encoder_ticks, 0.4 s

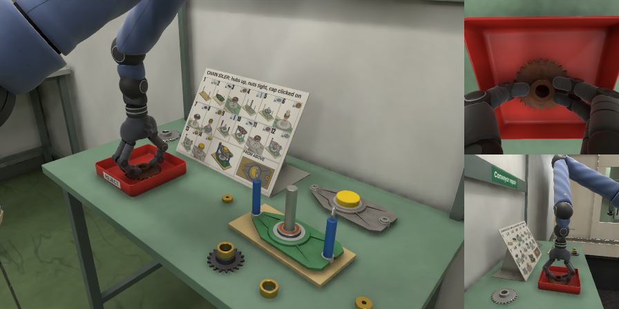R joints -41 135 18 135 -45 2 22, 523 -367 14, 0 0 -100, -73 68 0, 39, tips 0 -32 158, 15 28 160, -15 30 160. Torso joints 589. Base. Camera -477 -731 562, 90 8 -44, 9 -100 0
1577,3580,2249,3585,1532,2072,2300,39,0,-32,158,15,28,160,-15,30,160,589,0,0,2048

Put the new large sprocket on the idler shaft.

1657,3575,2266,3593,1490,2148,2307,46,0,-36,158,15,34,160,-15,33,160,588,0,0,2048
